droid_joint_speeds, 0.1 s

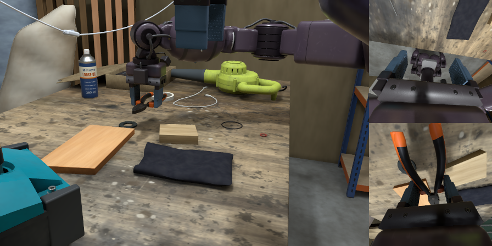R joints 111 64 -60 74 -96 93 -56, 864 -273 87, 0 1 -100, -100 -1 0, 54. L joints 148 65 -75 113 -66 97 -97, 632 71 300, 0 0 -100, 0 -100 0, 94. Torso joints 53. Camera 521 519 344, 27 -90 -35, -96 -29 2

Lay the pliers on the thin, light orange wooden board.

[0.29, -0.70, -0.09, -0.71, -0.11, 0.06, -0.09, 0.54, 0.00, 0.00, 0.00, 0.00, 0.00, 0.00, 0.00, 0.00, 0.000]
